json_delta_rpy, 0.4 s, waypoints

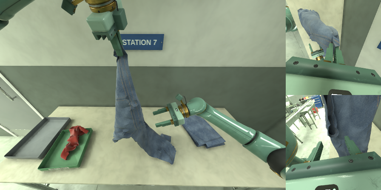R 416 -71 1299, -7 94 -34, 100 7 0, 66. L 460 79 1612, 40 -11 -91, 87 -25 42, 5. Base. Head 0 37. Camera 100 -1 1692, 80 0 -60, 0 -100 0

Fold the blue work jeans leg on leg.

{"right": {"position": {"x": -4.2, "y": 41.7, "z": -17.0}, "rotation": {"roll": -0.3, "pitch": 0.1, "yaw": -0.7}}, "left": {"position": {"x": -0.6, "y": 0.9, "z": 1.6}, "rotation": {"roll": 0.1, "pitch": 0.1, "yaw": 0.1}, "grip": 0.06}, "base": {"forward": 0.1, "left": 0.6, "turn_left": 0.0}, "head": {"pan": -0.1, "tilt": 0.1}}
